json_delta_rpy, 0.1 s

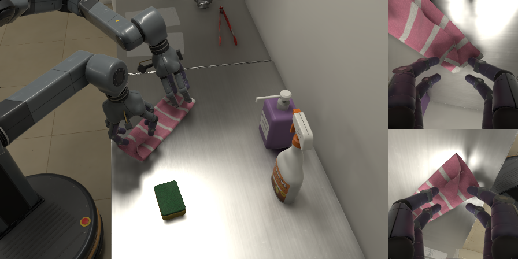R 468 326 949, 3 18 -98, -57 -81 -16, 60, tips 22 -40 176, 22 40 176, -22 39 176, -22 -39 176. L 480 536 951, 33 10 -94, -66 73 -16, 60, tips 22 40 176, 22 -39 176, -22 -39 176, -22 39 176. Camera 1036 -144 1791, -39 52 -76, 80 59 0

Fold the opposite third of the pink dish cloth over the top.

{"right": {"position": {"x": -1.1, "y": -1.1, "z": 8.6}}, "left": {"position": {"x": -2.3, "y": -0.2, "z": 7.7}, "grip": 0.40}}
